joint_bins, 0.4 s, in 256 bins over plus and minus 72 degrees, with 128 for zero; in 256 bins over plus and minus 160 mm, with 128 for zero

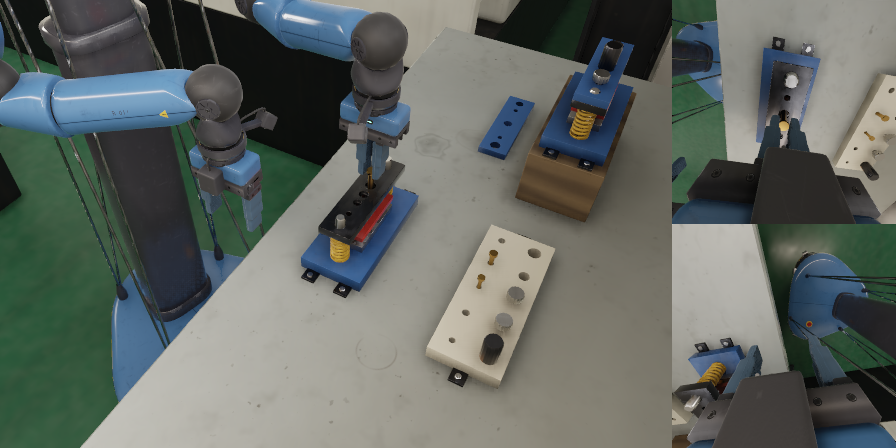R joints -40 -13 113 0 -100 115, 289 -40 99, 0 0 -100, -97 -26 0, 68. L joints -10 -4 112 0 -108 115, 401 160 141, 0 0 -100, 97 26 0, 15. Torso joints 823. Base. Camera 878 -406 789, -48 49 -73, 71 71 0

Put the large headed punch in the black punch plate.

128 128 128 128 128 128 184 128 127 120 128 137 128 20 128 128 128 128
